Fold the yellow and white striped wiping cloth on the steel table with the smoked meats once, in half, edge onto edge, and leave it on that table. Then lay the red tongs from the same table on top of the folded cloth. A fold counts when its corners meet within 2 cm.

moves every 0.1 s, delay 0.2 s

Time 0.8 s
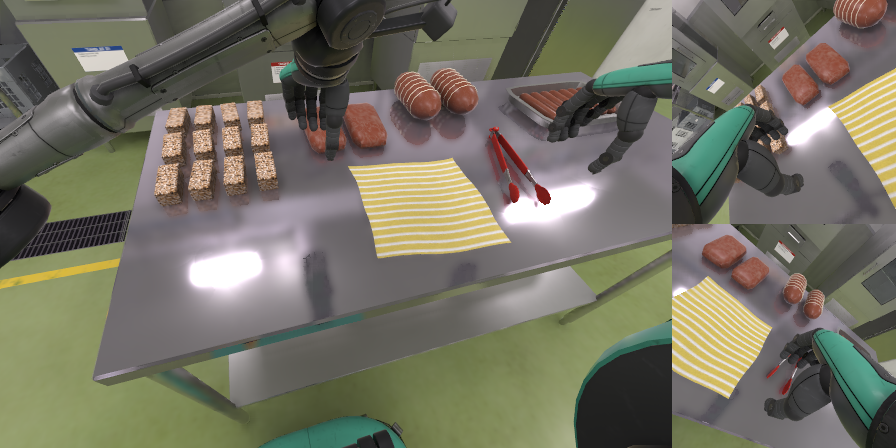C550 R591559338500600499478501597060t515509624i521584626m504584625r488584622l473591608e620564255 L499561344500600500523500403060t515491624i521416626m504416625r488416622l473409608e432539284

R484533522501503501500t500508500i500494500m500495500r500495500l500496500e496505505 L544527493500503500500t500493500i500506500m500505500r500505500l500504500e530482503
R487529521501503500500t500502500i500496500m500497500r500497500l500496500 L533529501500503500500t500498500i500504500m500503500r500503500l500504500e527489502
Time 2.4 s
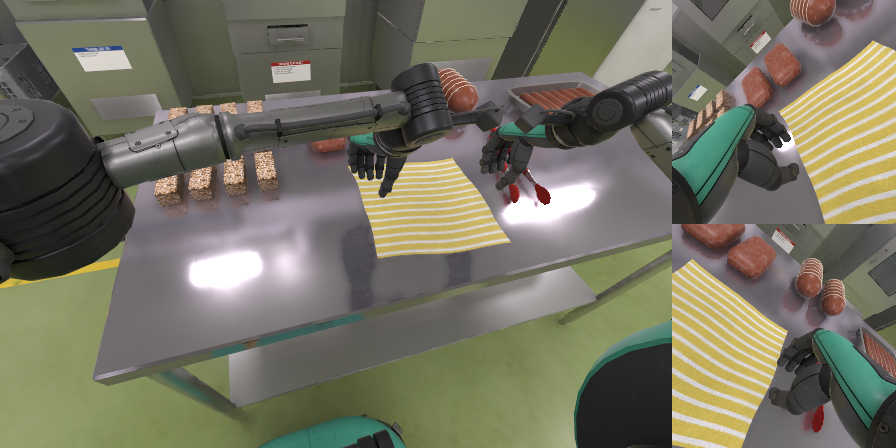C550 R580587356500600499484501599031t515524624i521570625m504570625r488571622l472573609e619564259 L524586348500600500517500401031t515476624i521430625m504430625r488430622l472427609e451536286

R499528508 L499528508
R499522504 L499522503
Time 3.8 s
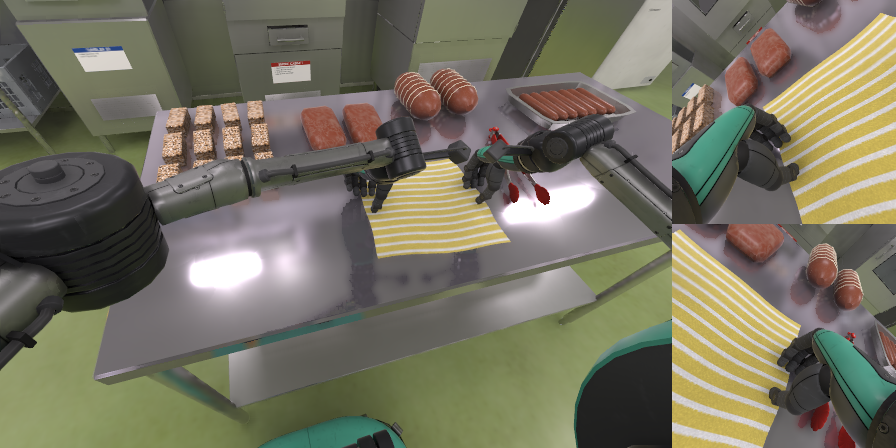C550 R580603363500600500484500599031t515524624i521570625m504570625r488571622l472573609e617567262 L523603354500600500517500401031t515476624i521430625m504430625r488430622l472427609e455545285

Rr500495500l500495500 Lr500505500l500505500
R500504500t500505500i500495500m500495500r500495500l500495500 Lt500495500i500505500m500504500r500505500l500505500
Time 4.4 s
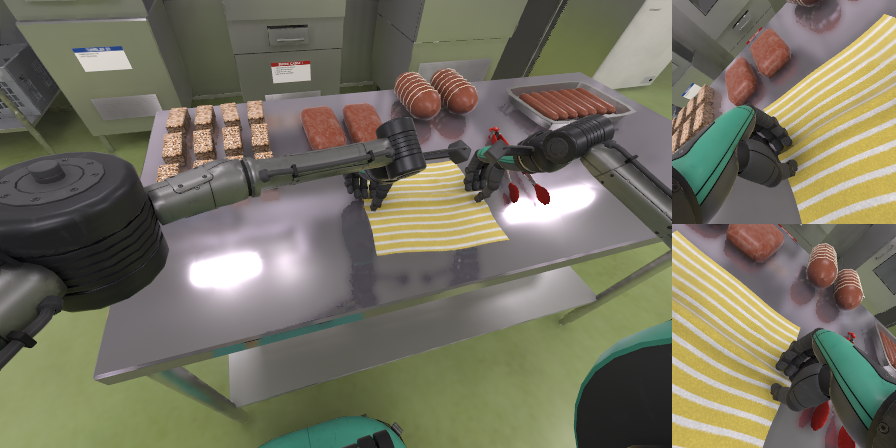C550 R580603363500600500484500599017t515530624i521562625m504561625r488562622l472564609e617567262 L523603354500600500516500401018t515470625i521438625m504437625r488438622l472436609e455545285

Rt500505500i500495500m500496500r500494500l500494500 Lt500494500i500505500m500504501r500505500l500506500
Rt500505500i500495500m500496500r500494500l500494500 Lt500494500i500505500m500504501r500505500l500506500
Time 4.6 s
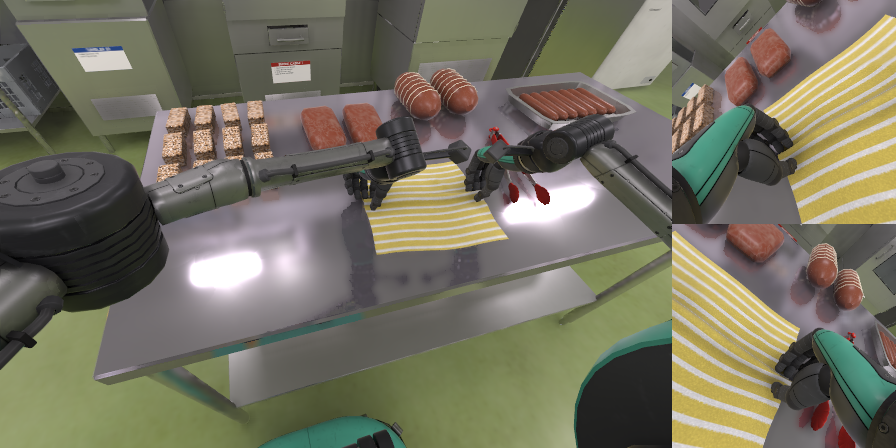C550 R580603363500600500484500599012t515532624i521559625m504559625r488558622l472561609e617567262 L524603354500600500516500401013t515468625i521441625m504439625r488441622l472440609e455545285

Rt500505500i500495500m500496500r500494500l500494500 Lt500493499i500505500m500505500r500505500l501506500
Rt500505500i500495500m500496500r500494500l500494500 Lt500493500i500506500m500506500r500506500l501506500
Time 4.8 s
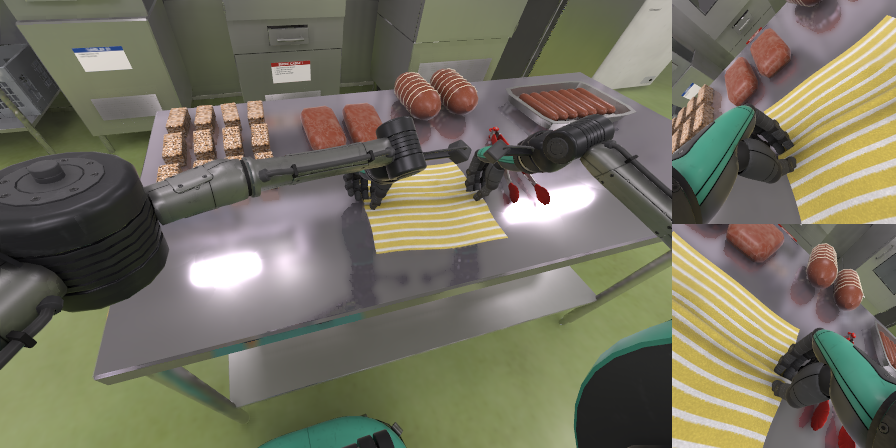C550 R580603363500600500484500599006t515535624i521556625m504556625r488555622l472557609e617567262 L524603354500600500516500401008t515466625i521444626m504442625r488444622l472443609e455545285

Rt500505500i500495499m500496500r500495500l501495500 Lt500493499i500506499m500506499r500506500l500505500
Rt500506499i500494498m500495500 L500504500t500497499i500506498m500506499r500505500
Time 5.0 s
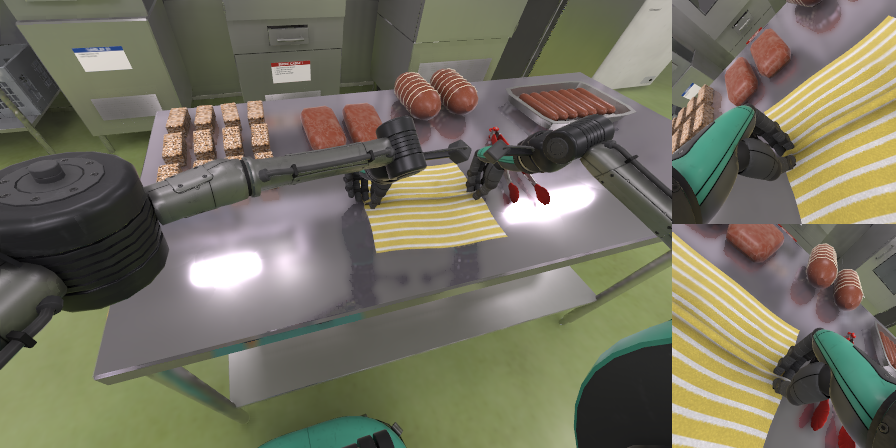C550 R580603363500600500484500599001t515537624i521553626m504554625r487551622l472553610e617567262 L524603354500600500516500401003t515464625i521446626m504444626r487447622l472447610e455545285

Rt500503499m500495500 L500504500t501489497m500503498
R500498500500501500500t501505498i500497499m500499499 L501499500500501500500t502481493i499509496m500505497
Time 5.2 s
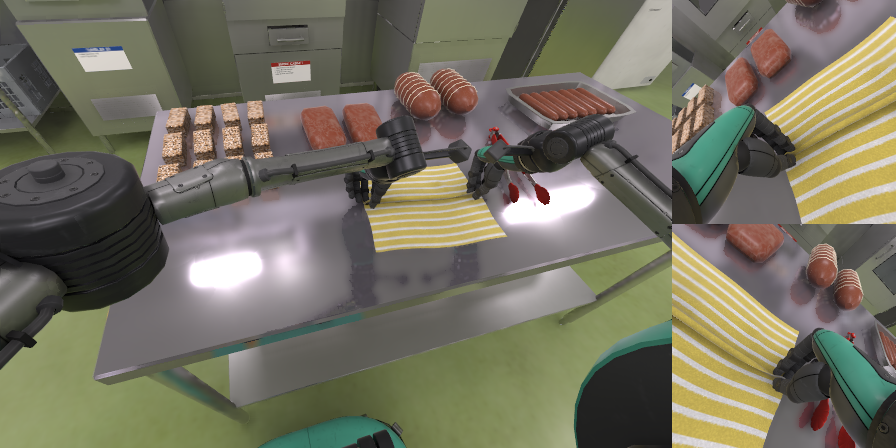C550 R580603363500600500484500599000t515538625i521552626m504552625r487548622l472550610e617567262 L524603355500600500516500401001t515463626i521449626m504445626r487451622l472450610e455545285

R499490500500502500500t502514495i499493497m500498498 L501492500500502500500t503472489i498513495m501507496e498501500
R499477502t502523492i498489496m500496497 L500480503t503473489
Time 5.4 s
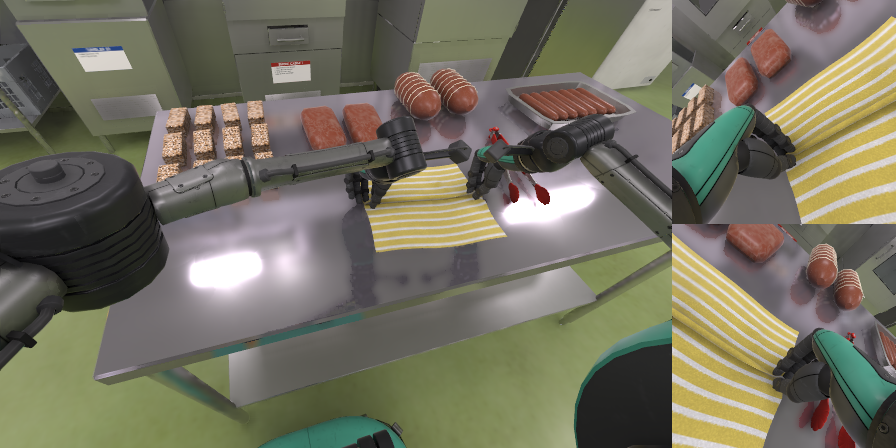C550 R580603363500600500484500599000t514538625i521551626m504550626r487547622l473549610e617567262 L524603354500600500516500401001t515464625i521449625m504446626r487453622l472451610e455545285

R498466505501500500500t503526490i498487495m501494497 L499469505501500500500i499515494
R497461509503500500500i499486494m501494497 L498462509503500501500m500505498
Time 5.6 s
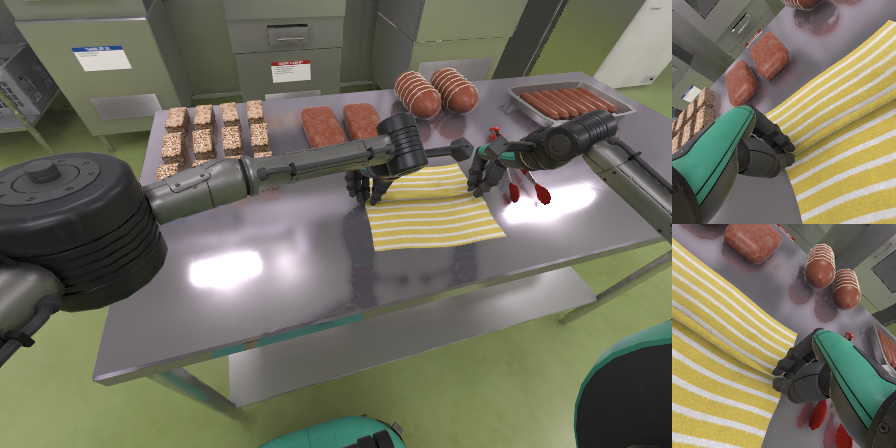C550 R579602362500600500485500599000t515538625i521551626m504551625r487547622l473549610e617567261 L524602354500600500515500401000t514460625i521448626m504448624r487453622l472451610e454545284

R495459514504500501500t503525489 L496458513504500501500
R495460520505499501500t503525489 L495460519505499501500
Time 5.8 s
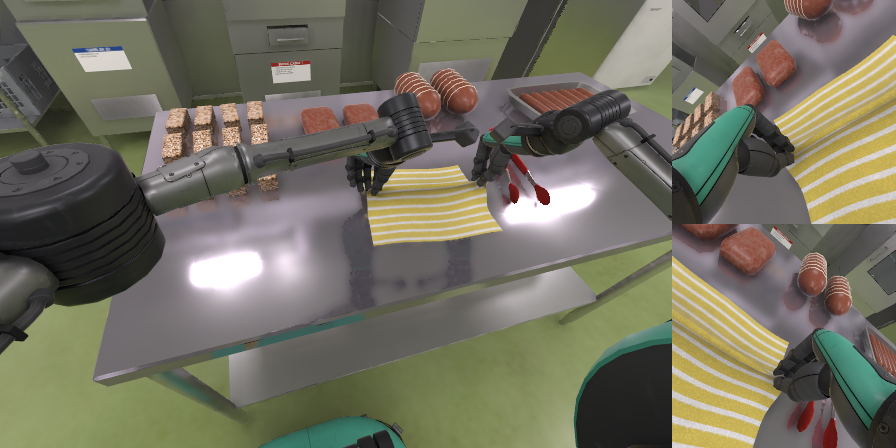C550 R579593364500600501485499599000t514540625i520552626m504551625r487547622l473549610e617565263 L524594356500600501515501401000t514459625i521448626m505448625r487453622l472451610e454543285

R495463524505499501500 L494463523505499501500
R494470526505499501500 L494470525505500501500e509483500
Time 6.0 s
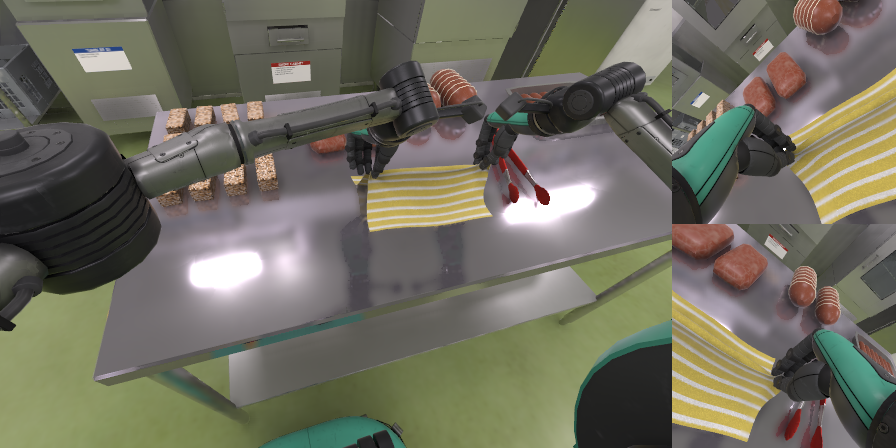C550 R578587366499600504485496599000t515540625i523551626m504551625r487547622l473549610e618562267 L523587358499600504515504401000t515459625i523448626m504448625r487453622l472451610e454539285

R493476527505500501500 L493477526505500501500
R493483525504500501500 L495485524504499500500
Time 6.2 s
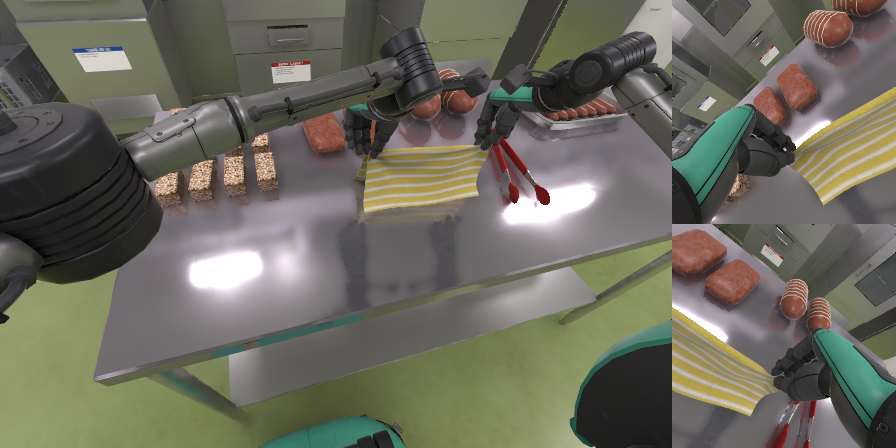C550 R577577373499600508484492598000t515541625i523550626m504551625r487547622l473549610e617558271 L521578364498600508516508402000t515459625i523448626m504449625r487453622l472451610e456536285

R494489522504500500500 L495490520503499500500
R497494514 L497495511503500500500
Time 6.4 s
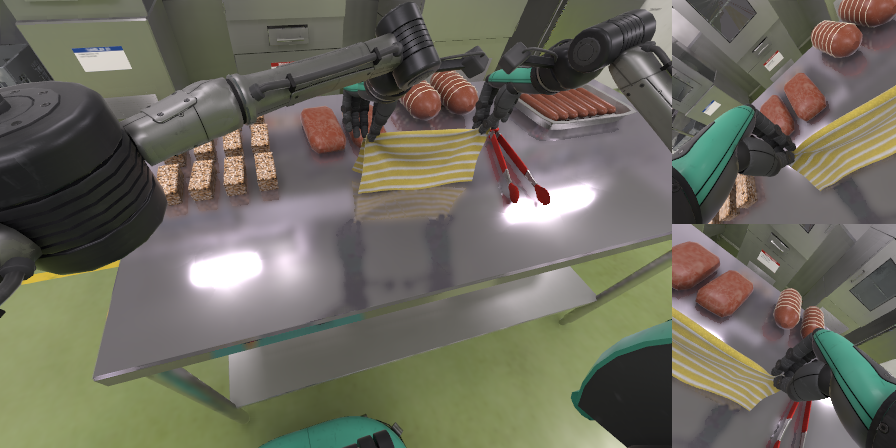C550 R575572379498599511484489598000t515541625i523550625m504551625r487547622l473549610e614558277 L520573370498599511516511402000t515459625i523448626m504449625r487453622l472451610e458533285

L499498504
hold
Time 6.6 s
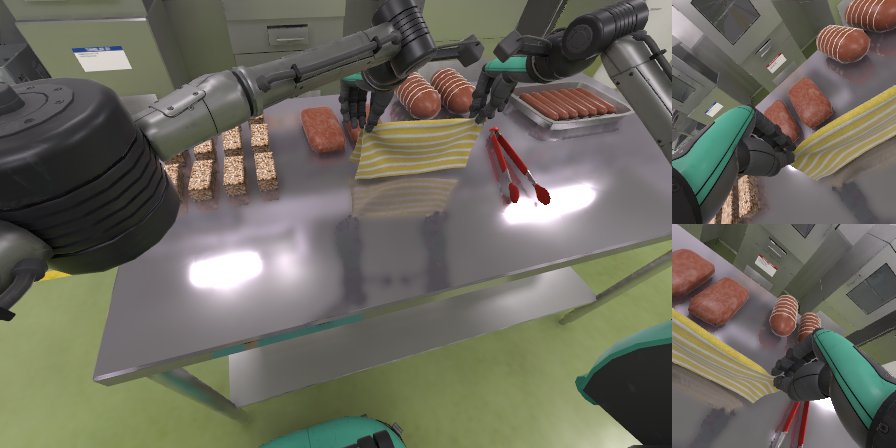C550 R574571383498599513484487598000t515541625i523550625m504551625r487547622l473549610e611558281 L519572374498599513516513402000t515459625i523448626m504449625r487453622l472451610e461532285

L500499499500500500500
hold
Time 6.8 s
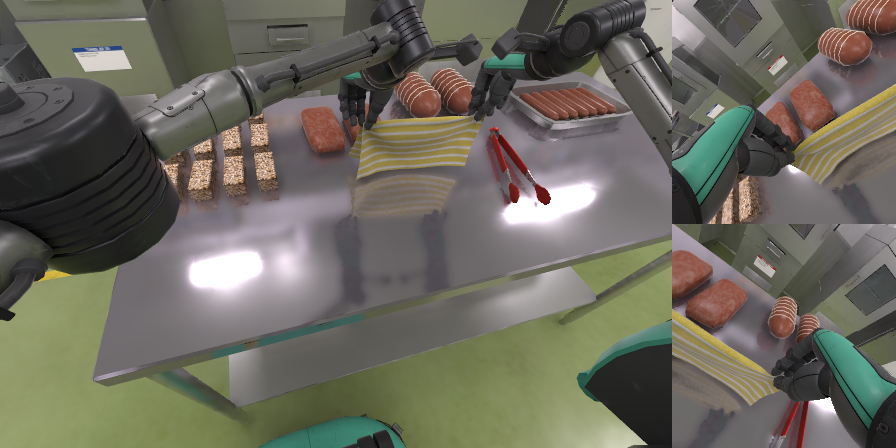C550 R574570383498599513484487598000t515541625i523550625m504551625r487547622l473549610e611559282 L519572374498599514516514402000t515459625i523448626m504449625r487453622l472451610e461532285

L500500500
R499500500
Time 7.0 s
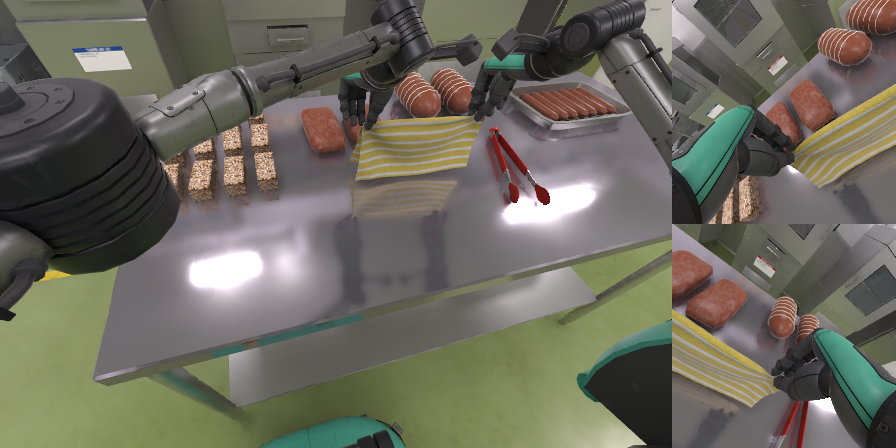C550 R574570383498599514484486598000t515541625i523550625m504551625r487547622l473549610e611559282 L519571374498599514516514402000t515459625i523448626m504449625r487453622l472451610e461532285

R500502495501500501500 L501502496
R502506488502500501500 L502504489501500500500
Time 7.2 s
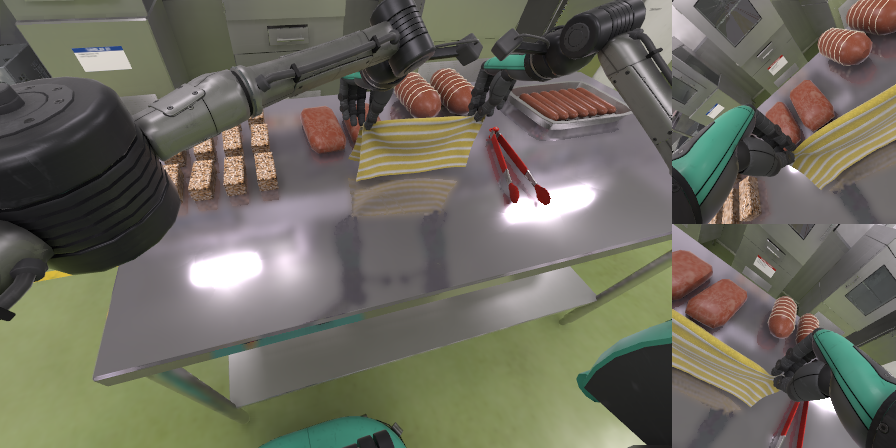C550 R574570383498599514484486598000t515541625i523550625m504551625r487547622l473549610e611559282 L519572374498599514516514402000t515459625i523448626m504449625r487453622l472451610e461532285

R505511479503500501500 L503509480503500500500
R505514473503500500500 L505514473504500501500
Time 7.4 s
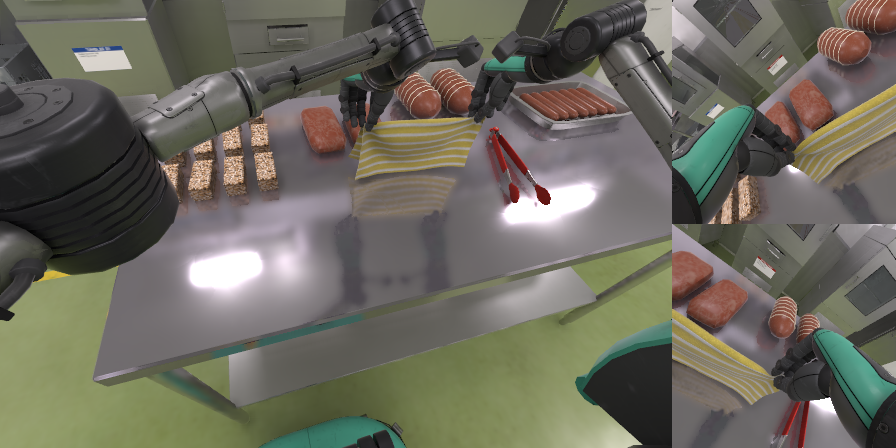C550 R574571382497599515484485598000t515541625i523550625m504551625r487547622l473549610e611559281 L519572373498599514516514402000t515459625i523448626m504449625r487453622l472451610e461532284

R504518469504499500500e514509463 L507519469504500501500e484507501
R505523468504499501500 L508521470504500501500e488507501
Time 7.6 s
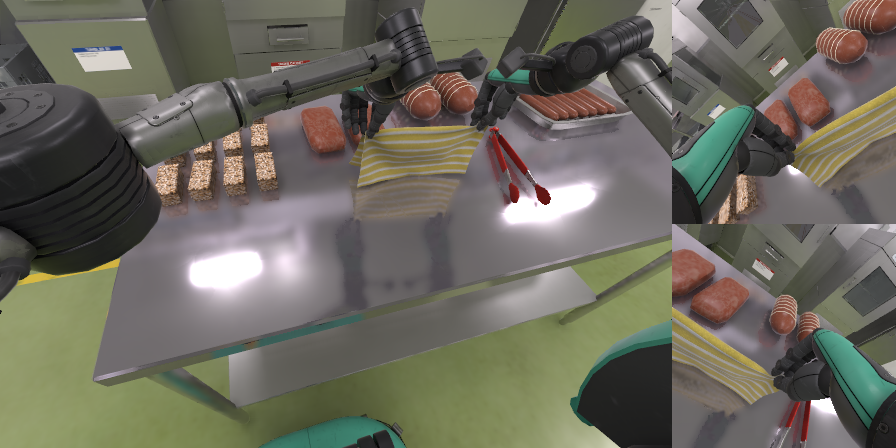C550 R575574377497599517485483597000t515541625i523550625m504551625r487547622l473549610e615558275 L520574369498599517516517403000t515459625i523448626m504449625r487453622l472451610e457533285

R506528468504500501500 L507525470504500501500e490514500
R505529469504500501500 L506527469505500501500e491523499
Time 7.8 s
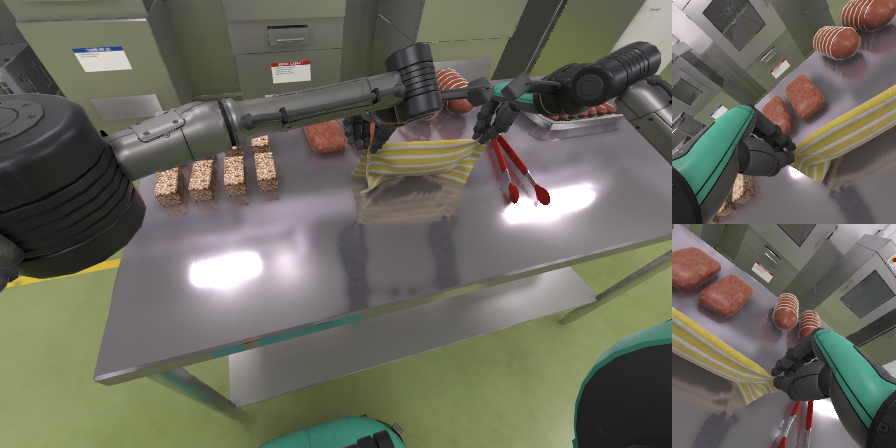C550 R576578371497598520484479596000t515541625i523550625m504551625r487547622l473549610e618559268 L522579362497598520516520403000t515459625i523448626m504449625r487453622l472451610e453535286

R504528469505500501500 L504527469505500501500e492528497
R505529469504500501500 L503528469504500501500e494533495
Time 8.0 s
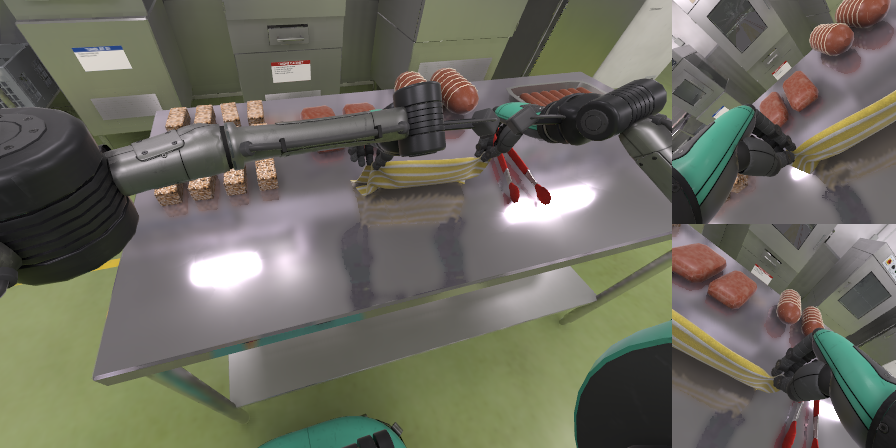C550 R577583364496597524484476596000t515541625i523550625m504551625r487547622l473549610e618567259 L523584356496597523516524404000t515459625i523448626m504449625r487453622l472451610e451537286

R506528472504501500500 L503527472504500501500e496536493
R505526475504501500500 L503526475504500501500e498537490
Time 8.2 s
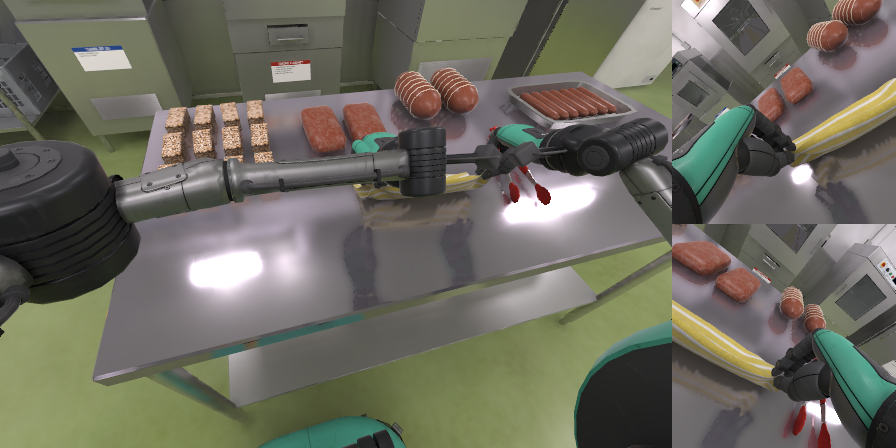C550 R578588360495596527484473595000t515541625i523550625m504551625r487547622l473549610e615574249 L524588351496596527515527405000t515459625i523448626m504449625r487453622l472451610e449543285

R504523480503500500500 L502523480503500501500e500534489
R504518485502500500500 L502519484503500500500e500528489
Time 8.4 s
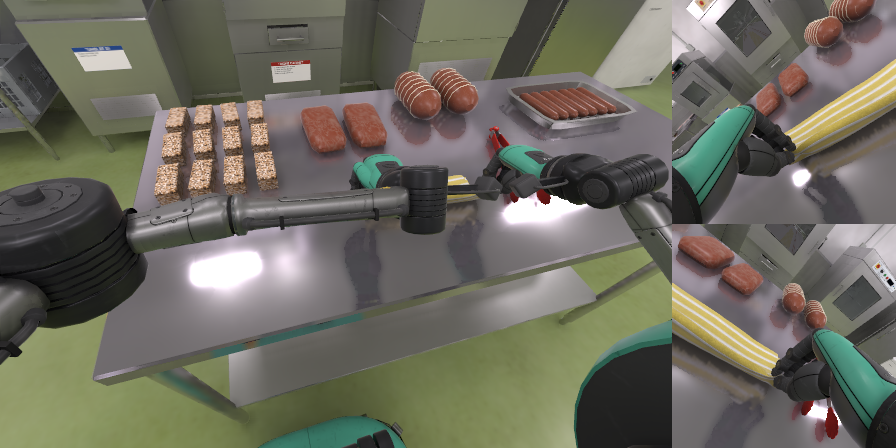C550 R579595353495595531485469594000t515541625i523550625m504551625r487547622l473549610e612578240 L525595344495595530515531406000t515459625i523448626m504449625r487453622l472451610e448550284

R503513491501500500500 L501513489502500500500e501520492
L500506495
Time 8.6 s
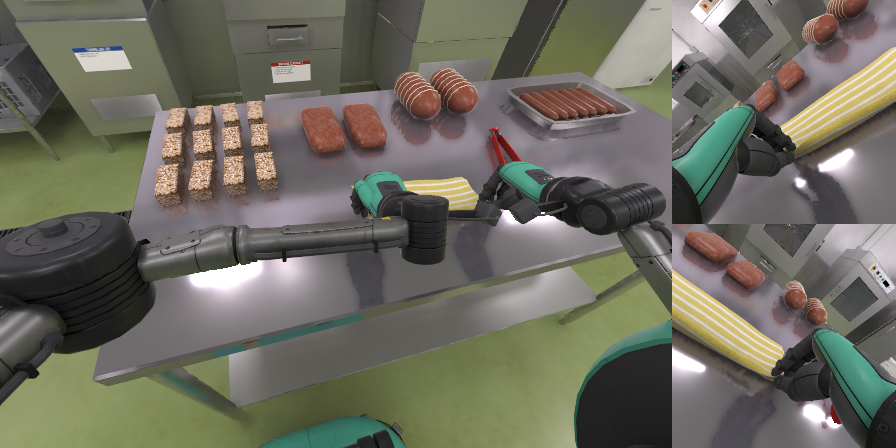C550 R580599349495594532485467593000t515541625i523550625m504551625r487547622l473549610e610581232 L525599341495595532515532407000t515459625i523448626m504449625r487453622l472451610e448558281

hold
hold
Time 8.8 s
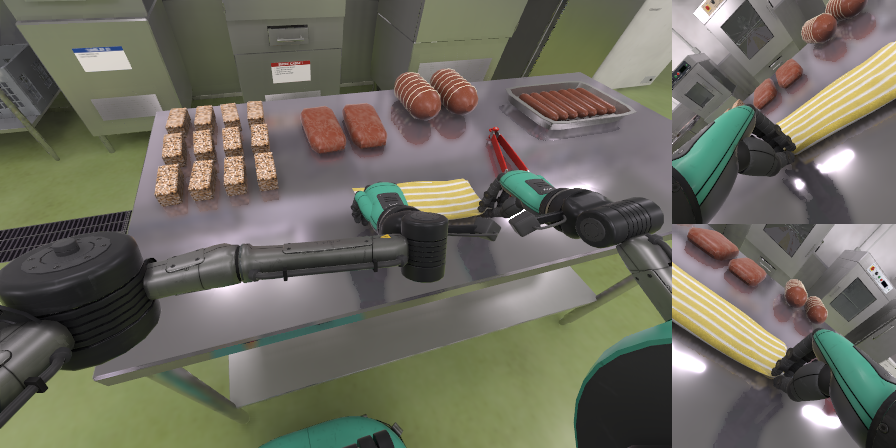C550 R581602347495594533485466593000t515541625i523550625m504551625r487547622l473549610e608581229 L525602338495594534515534407000t515459625i523448626m504449625r487453622l472451610e448563280

hold
R500499499 L500499499
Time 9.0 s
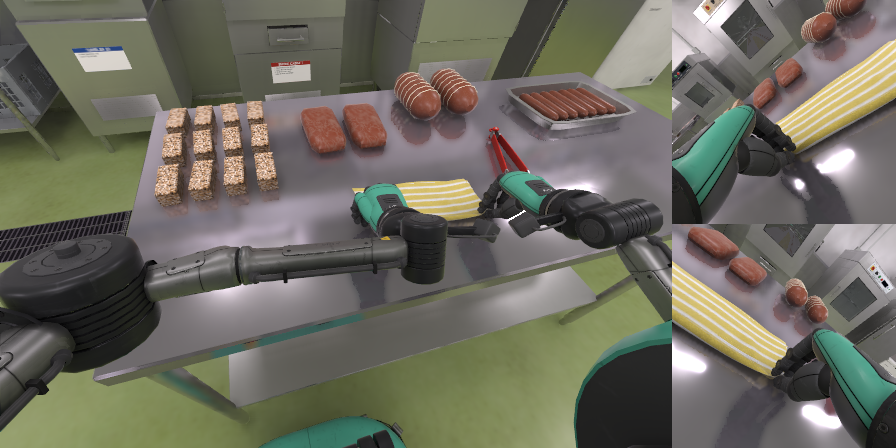C550 R581602347495594533485466593000t515541625i523550625m504551625r487547622l473549610e608581229 L525602338495594534515534407000t515459625i523448626m504448625r487453622l472451610e448563279

Rt502516494i497494498m500500499r499506501l497505501 Lt502482493i497510496m500501499r499496500l499496500
R500499498t501491500i500515502m499514501r498525503l495519503 L500498498t501501498i499495500m500490501r500489500l498485501
